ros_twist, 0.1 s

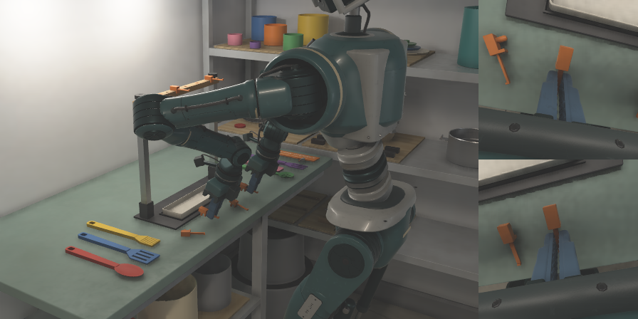R 350 -92 42, 37 0 -93, 2 -100 1, 5. L 353 113 39, 38 0 -93, 1 -100 1, 5. Base. Camera -462 1265 694, 50 -80 -33, -84 -54 0

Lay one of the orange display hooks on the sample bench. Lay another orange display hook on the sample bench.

right_twist: {linear: {x: -0.001, y: 0.000, z: -0.056}, angular: {x: 0.00, y: 0.00, z: 0.00}}
right_gripper: {position: 0.000}
left_twist: {linear: {x: 0.000, y: 0.002, z: -0.055}, angular: {x: 0.00, y: 0.00, z: 0.00}}
left_gripper: {position: 0.000}
cmd_vel: {linear: {x: 0.000, y: 0.000}, angular: {z: 0.00}}
